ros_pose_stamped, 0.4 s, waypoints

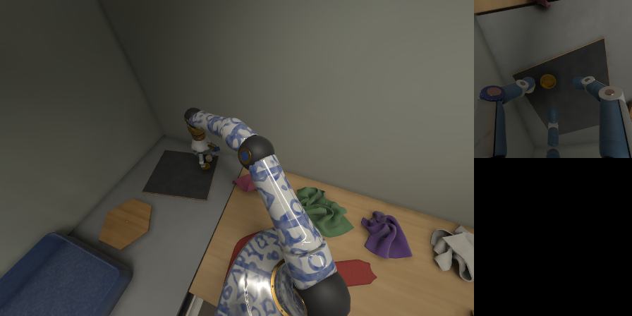R 425 502 965, -1 -1 -100, -77 64 0, 67, tips 0 -41 147, 36 21 146, -36 21 146. Base. Head 20 52. Camera 11 177 1607, 58 21 -79, 34 -94 0
pose: {position: {x: 0.4250, y: 0.5016, z: 0.9655}, orientation: {x: 0.426, y: -0.905, z: 0.003, w: 0.008}}
gripper: {position: 0.0670}
thumb: {thumb_x: 0.0000, thumb_y: -0.0415, thumb_z: 0.1466}
index: {index_x: 0.0358, index_y: 0.0211, index_z: 0.1464}
middle: {middle_x: -0.0357, middle_y: 0.0211, middle_z: 0.1463}
base: {forward: 0.0000, left: 0.0000, turn_left: 0.000}
head: {pan: 0.348, tilt: 0.908}

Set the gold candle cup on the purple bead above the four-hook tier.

pose: {position: {x: 0.4444, y: 0.5237, z: 0.8981}, orientation: {x: 0.408, y: -0.913, z: 0.001, w: 0.000}}
gripper: {position: 0.0672}
thumb: {thumb_x: 0.0000, thumb_y: -0.0417, thumb_z: 0.1467}
index: {index_x: 0.0360, index_y: 0.0213, index_z: 0.1464}
middle: {middle_x: -0.0359, middle_y: 0.0213, middle_z: 0.1463}
base: {forward: 0.0002, left: 0.0001, turn_left: 0.000}
